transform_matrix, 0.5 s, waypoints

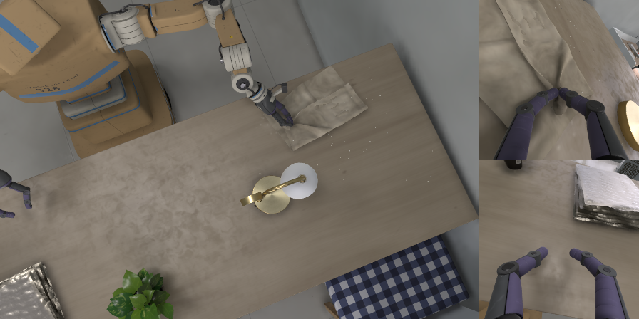R 504 -214 869, 67 2 -74, 16 -98 12, 34, tips 0 -26 146, 0 25 147. L 528 659 771, 62 49 -61, 78 -34 52, 0, tips 0 8 147, 0 -8 148. Camera 772 382 1937, -16 6 -99, 37 93 0
right matrix: 0.726 0.165 0.668 0.504 0.201 -0.979 0.023 -0.214 0.658 0.118 -0.744 0.869; gripper: 0.034; thumb: 0.000 -0.026 0.146; index: 0.000 0.025 0.147
left matrix: -0.051 0.783 0.620 0.528 0.804 -0.336 0.490 0.659 0.592 0.524 -0.613 0.771; gripper: 0.000; thumb: 0.000 0.008 0.147; index: 0.000 -0.008 0.148

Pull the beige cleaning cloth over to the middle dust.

right matrix: 0.726 0.165 0.668 0.505 0.200 -0.979 0.025 -0.214 0.658 0.116 -0.744 0.870
left matrix: -0.077 0.779 0.622 0.551 0.921 -0.184 0.344 0.600 0.383 0.599 -0.703 0.777; thumb: 0.000 -0.001 0.144; index: 0.000 0.005 0.143
